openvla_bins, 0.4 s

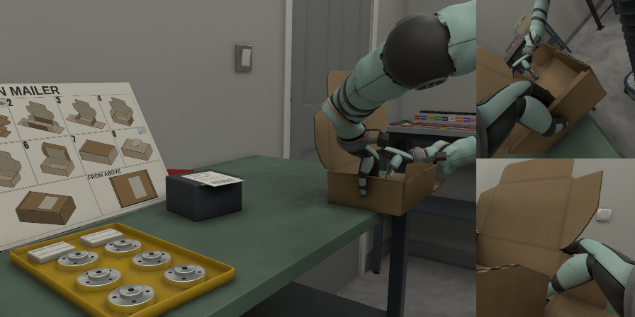R 346 33 1168, -76 60 -24, -65 -67 37, 80, tips 22 -8 104, 17 81 106, 3 90 105. L 272 68 952, -1 98 17, -61 13 -78, 14, tips 13 -24 104, 17 -50 103, 4 -51 103. Base. Camera 276, 0 -98 -18

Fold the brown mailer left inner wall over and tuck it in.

129 128 128 128 128 128 255 128 128 128 128 127 129 128 128 128 129 131 129 94 124 156 0 128 128 128 128 128 128 128 128 128 128 128 128
